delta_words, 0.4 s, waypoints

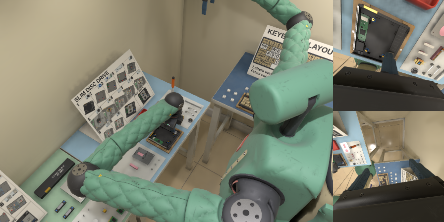R 215 753 1289, 0 100 0, 44 0 90, 110. L 37 1137 799, 0 100 0, 41 1 91, 0. Camera 1978, 0 78 63, 100 0 0

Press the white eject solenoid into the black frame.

R right 0 L right 9 down 6 away 4 cw 8 open 1
